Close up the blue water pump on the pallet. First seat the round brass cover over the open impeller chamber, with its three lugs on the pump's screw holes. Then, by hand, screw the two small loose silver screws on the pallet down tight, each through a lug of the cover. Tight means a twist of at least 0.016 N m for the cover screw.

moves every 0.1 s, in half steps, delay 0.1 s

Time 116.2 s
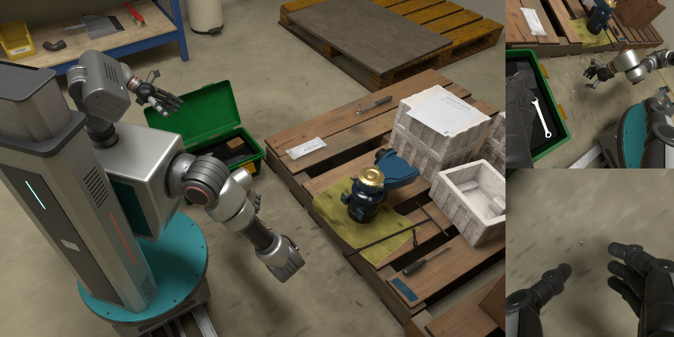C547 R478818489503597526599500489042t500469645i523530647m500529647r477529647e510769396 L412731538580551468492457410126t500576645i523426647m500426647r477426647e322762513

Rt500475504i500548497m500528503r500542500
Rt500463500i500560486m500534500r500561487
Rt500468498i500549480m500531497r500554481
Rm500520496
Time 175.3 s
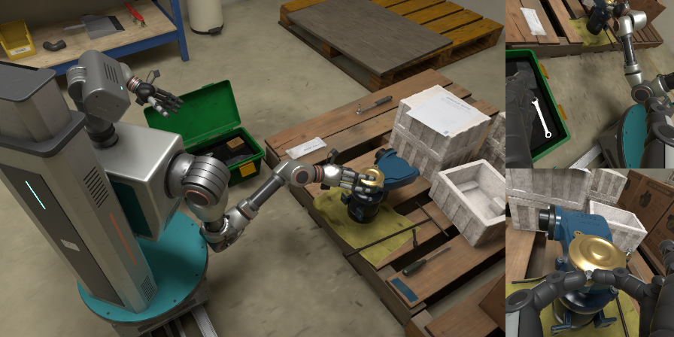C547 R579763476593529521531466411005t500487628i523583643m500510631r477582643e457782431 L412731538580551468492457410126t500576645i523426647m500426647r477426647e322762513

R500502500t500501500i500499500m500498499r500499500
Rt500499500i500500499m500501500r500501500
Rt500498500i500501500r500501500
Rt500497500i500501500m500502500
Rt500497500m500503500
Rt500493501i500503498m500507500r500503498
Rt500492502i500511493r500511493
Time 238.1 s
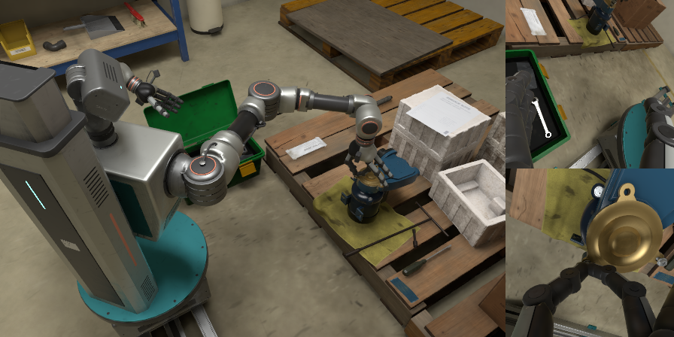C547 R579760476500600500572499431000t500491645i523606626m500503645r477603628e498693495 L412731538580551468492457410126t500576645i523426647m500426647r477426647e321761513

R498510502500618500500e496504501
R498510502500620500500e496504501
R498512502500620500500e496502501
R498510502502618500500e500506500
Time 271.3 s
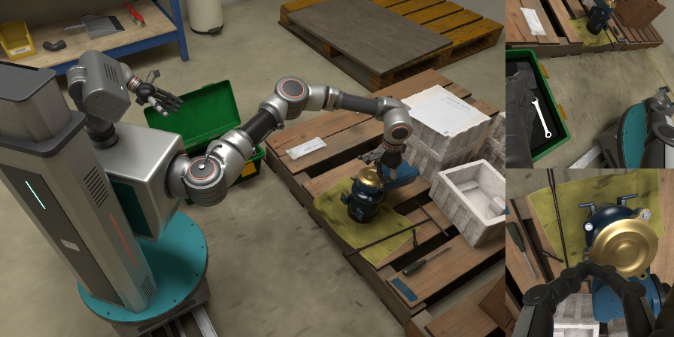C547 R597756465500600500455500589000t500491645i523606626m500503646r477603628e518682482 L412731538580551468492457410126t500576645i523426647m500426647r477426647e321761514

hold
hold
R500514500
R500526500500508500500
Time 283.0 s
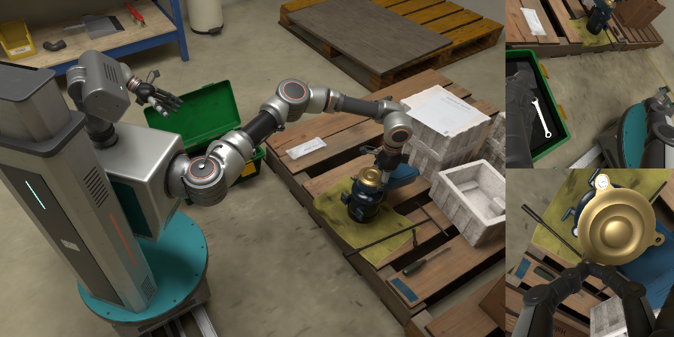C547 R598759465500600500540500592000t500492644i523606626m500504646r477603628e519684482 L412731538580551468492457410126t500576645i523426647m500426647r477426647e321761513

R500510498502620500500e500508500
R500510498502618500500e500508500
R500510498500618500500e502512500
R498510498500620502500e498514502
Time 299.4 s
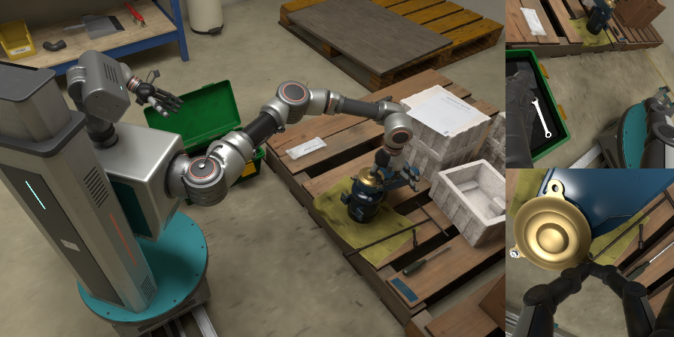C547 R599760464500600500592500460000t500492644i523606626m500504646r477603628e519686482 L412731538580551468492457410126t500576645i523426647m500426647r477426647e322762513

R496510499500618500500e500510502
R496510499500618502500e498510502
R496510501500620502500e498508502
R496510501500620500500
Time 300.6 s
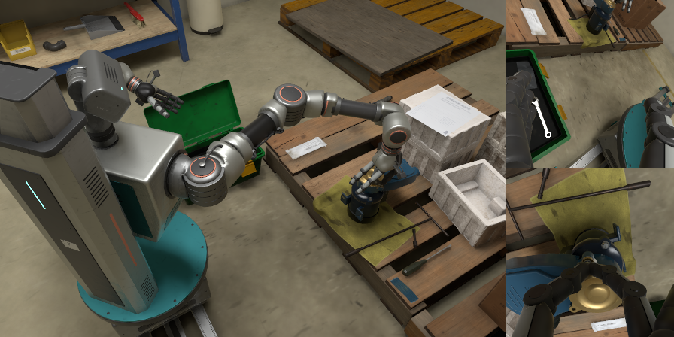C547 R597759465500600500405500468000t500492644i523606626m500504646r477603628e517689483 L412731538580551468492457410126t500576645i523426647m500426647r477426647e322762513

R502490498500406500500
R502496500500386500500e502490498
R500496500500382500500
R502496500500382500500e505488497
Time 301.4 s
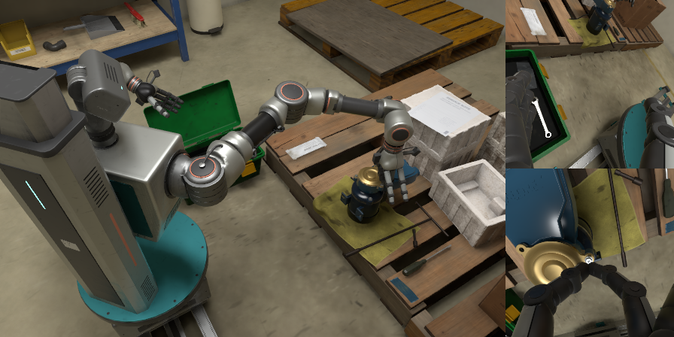C547 R598757464500600500532500405000t500492644i523606626m500504646r477603628e518686483 L412731538580551468492457410126t500576645i523426647m500426647r477426647e322762513

R500500500500382500500
R500500502500382500500e502492498
R502500502500382500500
R502500502500382500500e503488496
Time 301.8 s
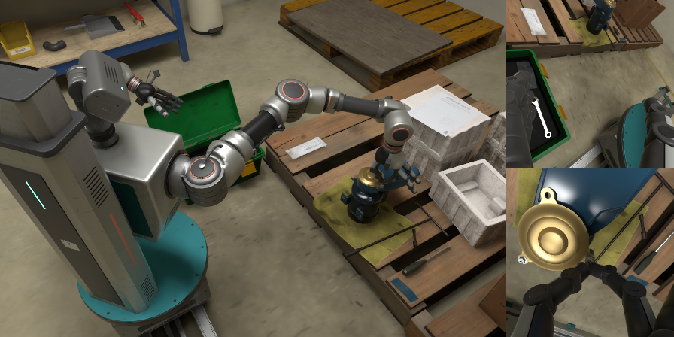C547 R598757465500600500594500466000t500492644i523606626m500504646r477603628e518684482 L412731538580551468492457410126t500576645i523426647m500426647r477426647e322762513

R500500502500384500500
R498498502500384500500
R498500502500382500500e500486498
R500502502500382500500
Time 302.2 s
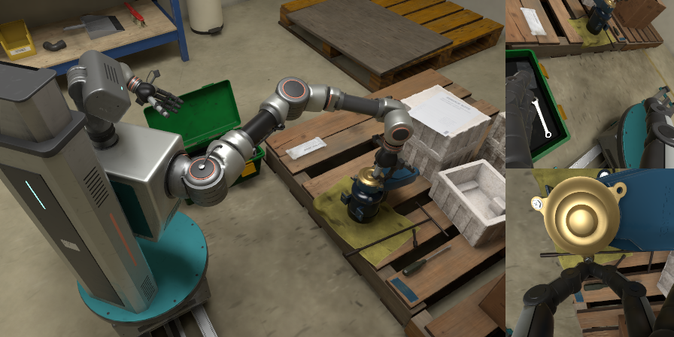C547 R598757465500600500585500552000t500492644i523606626m500504646r477603628e518682482 L412731538580551468492457410126t500576645i523426647m500426647r477426647e322762513

R500500500500382500500
R498500502500382500500e503486496
R498500502500382500500
R498500500498382500500e503484496
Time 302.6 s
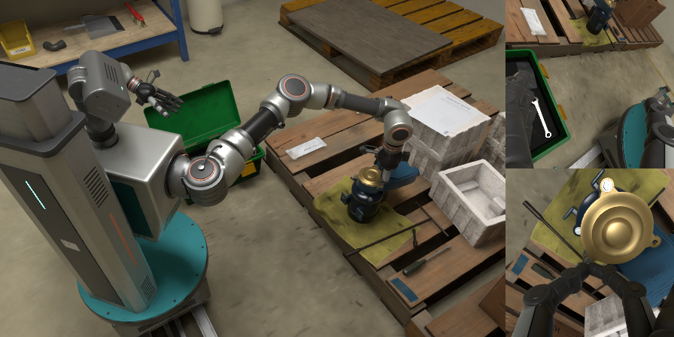C547 R598757465500600501512499599000t500492644i523606626m500504646r477603628e519679481 L412731538580551468492457410126t500576645i523426647m500426647r477426647e322762513

R498500498498390500500
R498498500500432500500
hold
hold
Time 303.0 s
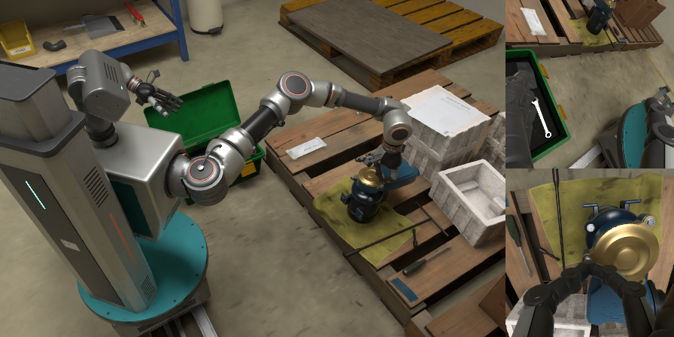C547 R597757465500600500451500587000t500492644i523606626m500504646r477603628e519676480 L412731538580551468492457410126t500576645i523426647m500426647r477426647e321762513

R500500500500500500500
hold
hold
R500516500
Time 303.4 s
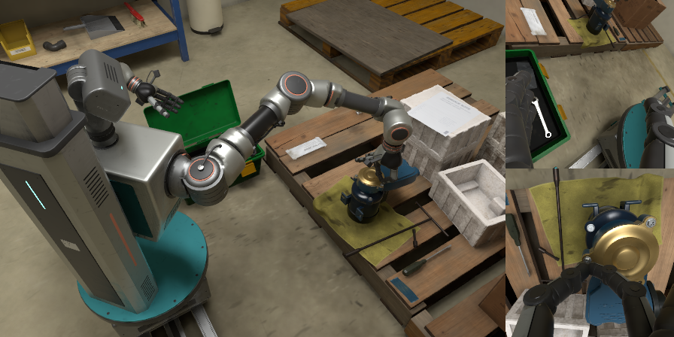C547 R597757465500600500450500587000t500492644i523606626m500504646r477603628e519676481 L412731538580551468492457410126t500576645i523426647m500426647r477426647e322762513

R500528500500510500500
R502522498500550500500
R502510500500594500500e502512500
R502510500500614500500
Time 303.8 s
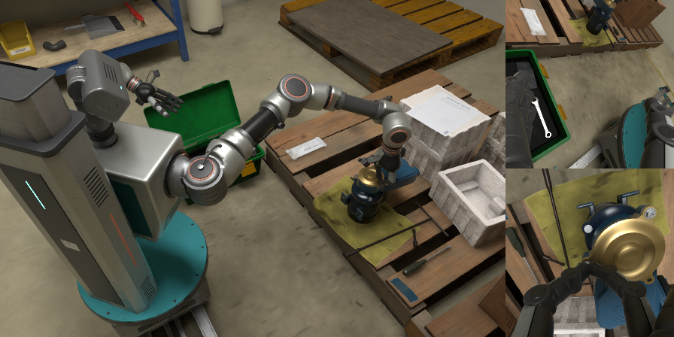C547 R598760465500600500474500597000t500492644i523606626m500504646r477603628e519679481 L412731538580551468492457410126t500576645i523426647m500426647r477426647e321761513

R502510500500618500500
R502510498500620502500e502518500
R500510498502620500500e502512500
R500510498502620500500e498510502
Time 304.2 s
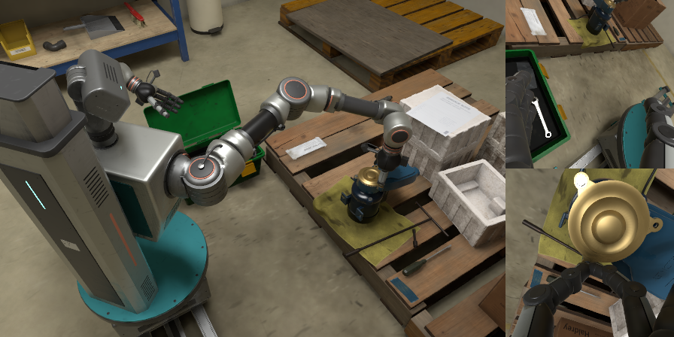C547 R598760465500600500559500581000t500492644i523606626m500504646r477603628e519682481 L412731538580551468492457410126t500576645i523426647m500426647r477426647e322762513

R498510498500620500500e500512502
R498510498500618502500
R498510498500618500500
R498510498500620500500e500512502
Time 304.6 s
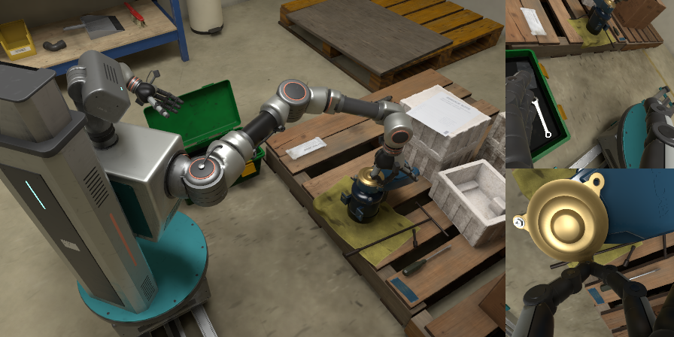C547 R599760465500600500600500504000t500492644i523606626m500504646r477603628e519684481 L412731538580551468492457410126t500576645i523426647m500426647r477426647e322762513

R496510499502620500500e500508502
R496510499502618500500e500508502
R496510499500618502500e495512503
R496510501500620502500e495512503
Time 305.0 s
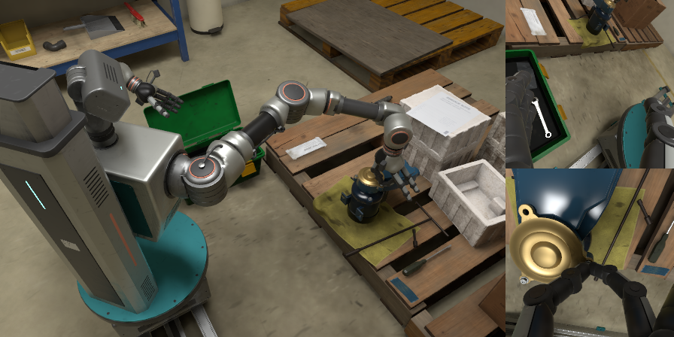C547 R598760464500600500557500418000t500492644i523606626m500504646r477603628e519686482 L412731538580551468492457410126t500576645i523426647m500426647r477426647e322762513

R496510501500620500500e497512504
R496510501500618500500e497512504
R496510501500618502500e495512503
R495510503502618502500e498508502
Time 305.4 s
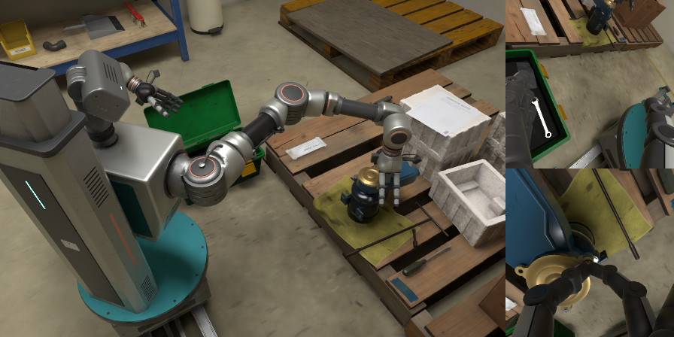C547 R598760464500600500471500404000t500492644i523606626m500504646r477603628e518688483 L412731538580551468492457410126t500576645i523426647m500426647r477426647e321761513

R497510504500618500500e495510503
R497510504500620502500e498510502
R497508504500612502500e498508502
R499500504500568500500
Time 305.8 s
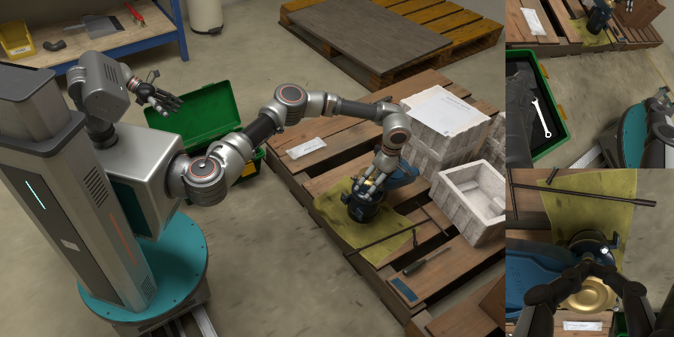C547 R597760464500600500412500452000t500492644i523606626m500504646r477603628e518689483 L412731538580551468492457410126t500576645i523426647m500426647r477426647e322762513

R500490502500516500500
R500488500502456502500
R500492500500406500500
R502496500500386500500e502492498
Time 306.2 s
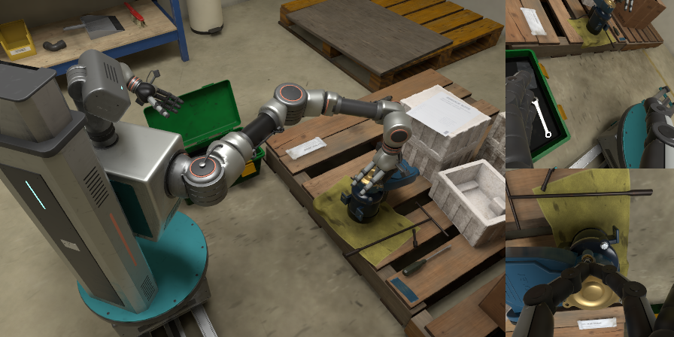C547 R597758464500600500415500448000t500492644i523606626m500504646r477603628e517688483 L412731538580551468492457410126t500576645i523426647m500426647r477426647e322762513

R502496498500382500500
R502496498500382500500e500486498
R502498500500382500500
R502496500500382500500
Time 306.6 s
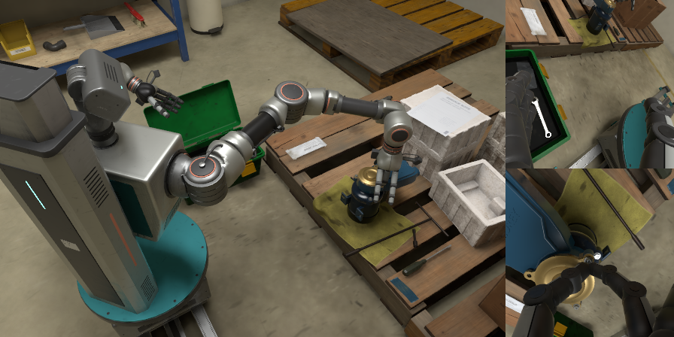C547 R598758464500600500488500401000t500492644i523606626m500504646r477603628e518686483 L412731538580551468492457410126t500576645i523426647m500426647r477426647e321761513

R502498500500382500500e505492497
R502500502500382500500
R502500500500382500500e500490498
R500500502500382500500
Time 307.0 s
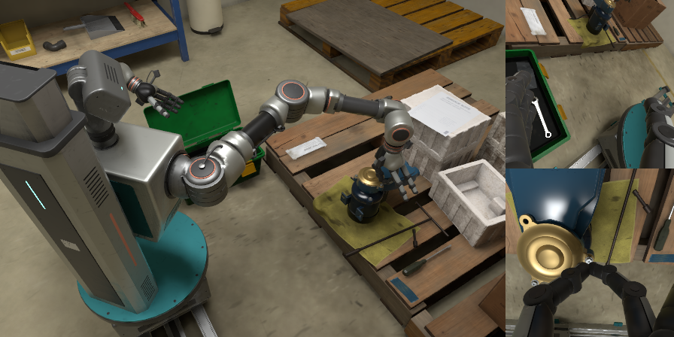C547 R598757464500600500570500429000t500492644i523606626m500504646r477603628e518685482 L412731538580551468492457410126t500576645i523426647m500426647r477426647e322762513

R500500502500382500500e500486498
R500502502500382500500
R500500500500382500500
R500500502500384500500e505490497
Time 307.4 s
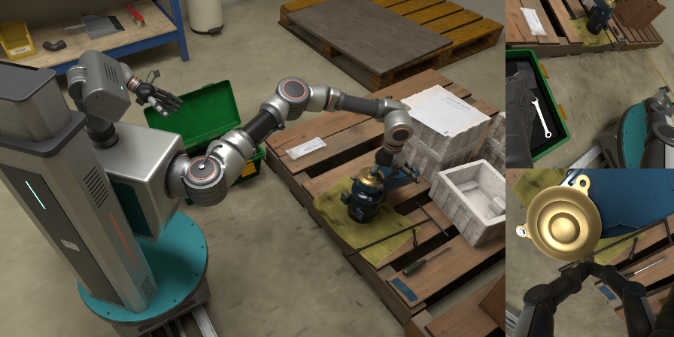C547 R598757465500600500599500510000t500492644i523606626m500504646r477603628e519682482 L412731538580551468492457410126t500576645i523426647m500426647r477426647e322762513

R500500502500384500500
R498500502500382500500e503484496
R498500502500382500500
R498498502500382500500
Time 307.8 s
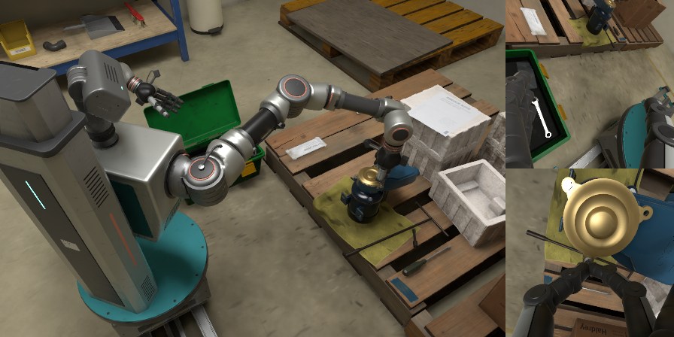C547 R598757465500600500545500590000t500492644i523606626m500504646r477603628e519679481 L412731538580551468492457410126t500576645i523426647m500426647r477426647e322762513

R498500500500382500500e503488496
R498502500500382500500
R498500500498390500500e505484495
R500500500498432500500
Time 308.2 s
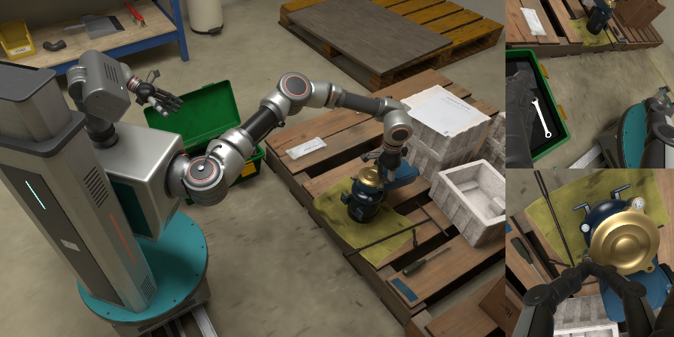C547 R598757465500600500469500595000t500492644i523606626m500504646r477603628e519677481 L412731538580551468492457410126t500576645i523426647m500426647r477426647e322762513

hold
R500500500500498500500
hold
R500502500
R500516500
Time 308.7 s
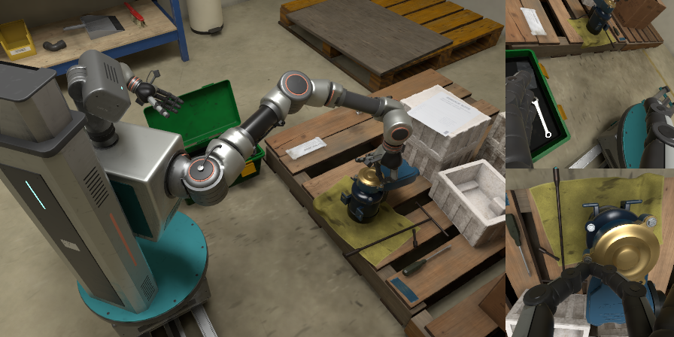C547 R598757465500600500451500587000t500492644i523606626m500504646r477603628e519676480 L412731538580551468492457410126t500576645i523426647m500426647r477426647e322762513

R500528500500508500500
R500520500500550500500
R500510500500594500500e502516502
R502510500500614500500e502516502
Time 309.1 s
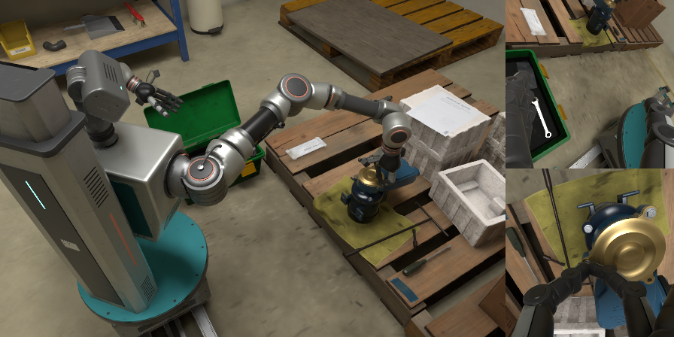C547 R598760465500600500474500597000t500492644i523606626m500504646r477603628e519678480 L412731538580551468492457410126t500576645i523426647m500426647r477426647e322762513

R502510498502618500500e502520502
R500510498502620500500e502518502
R500510498500620502500e498514502
R500510498500620502500e502516500
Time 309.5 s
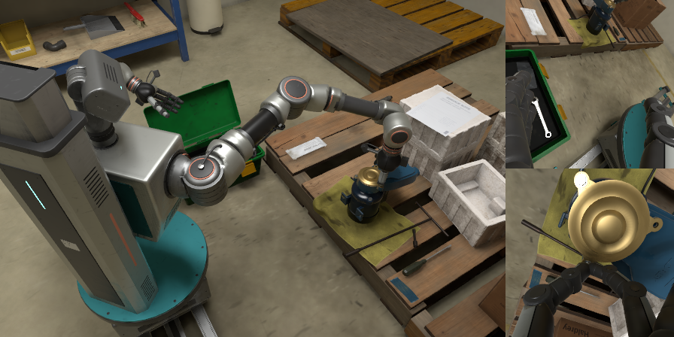C547 R598760465500600500559500581000t500492644i523606626m500504646r477603628e519681481 L412731538580551468492457410126t500576645i523426647m500426647r477426647e322762513

R500510498500620500500e500514502
R498510498500620500500
R498510498500618500500
R498510500500618500500e500510502
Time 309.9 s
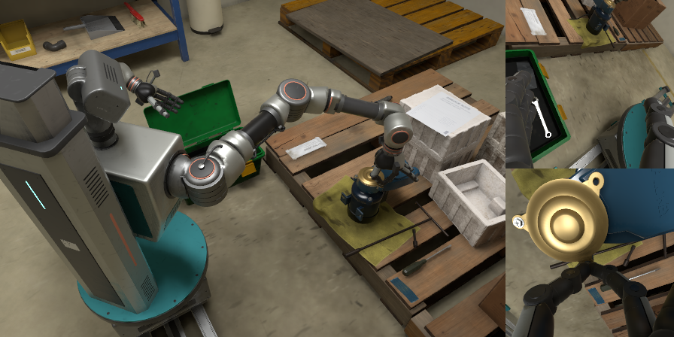C547 R599760465500600500600500504000t500492644i523606626m500504646r477603628e519684481 L412731538580551468492457410126t500576645i523426647m500426647r477426647e322762513

R496510499502620500500
R496510499502620500500
R496510499500618502500
R496510501500618502500e495510503
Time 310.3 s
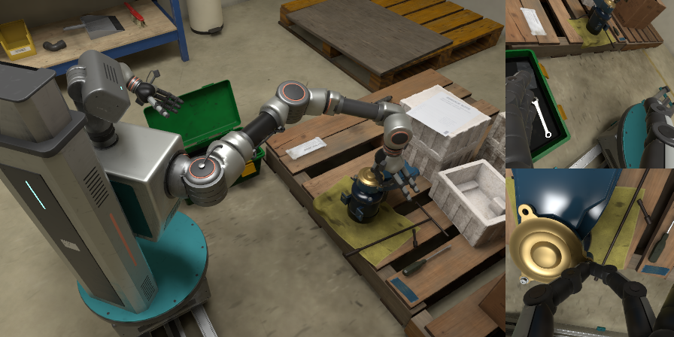C547 R598760464500600500566500425000t500492644i523606626m500504646r477603628e519686482 L412731538580551468492457410126t500576645i523426647m500426647r477426647e322762513

R496510501500620500500e500504502
R496510501500620500500e500508502
R497510504500618502500e498510502
R497510504500618502500e498510502
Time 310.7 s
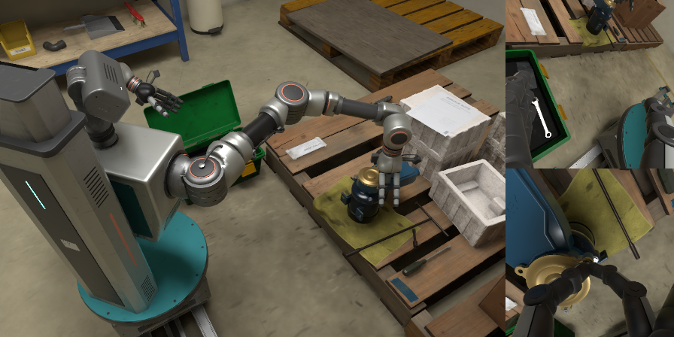C547 R598760464500600500471500404000t500492644i523606626m500504646r477603628e518687482 L412731538580551468492457410126t500576645i523426647m500426647r477426647e322762513

R497510504500620500500
R497510504500620500500
R499508504502610500500e498508502
R499500504502568500500e500496500
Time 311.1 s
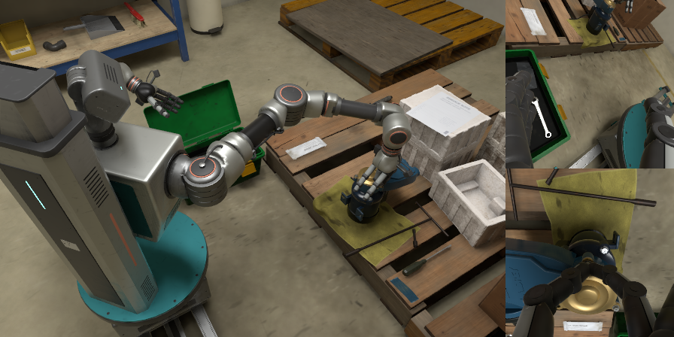C547 R597760464500600500412500452000t500492644i523606626m500504646r477603628e517689483 L412731538580551468492457410126t500576645i523426647m500426647r477426647e322762513

R500492502500516502500
R500488500500456502500
R500490498500406500500
R502496498500386500500e498490500
